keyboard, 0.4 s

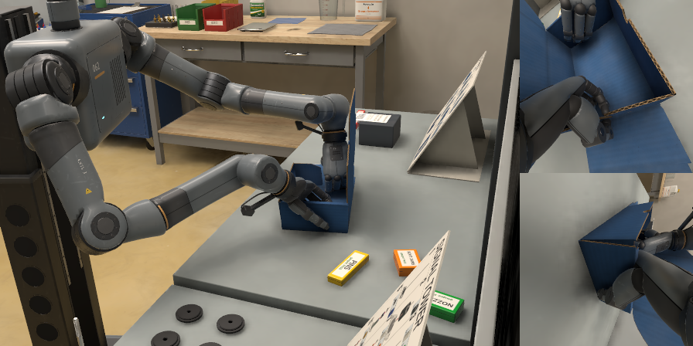R 117 651 1165, 69 68 -25, 20 15 97, 6, tips 18 36 123, 25 60 122, 6 57 123, -14 60 121. L 156 674 1382, 1 93 36, -5 -35 93, 0, tips 15 -30 110, 24 -44 103, 6 -45 63, -14 -43 56. Base. Camera 1477, -2 41 91, 100 5 0

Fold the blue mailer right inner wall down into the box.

R> d1 r6 w5 i10 e3 j13 x6 L> r3 thumb -4 15 6 index 0 -2 0
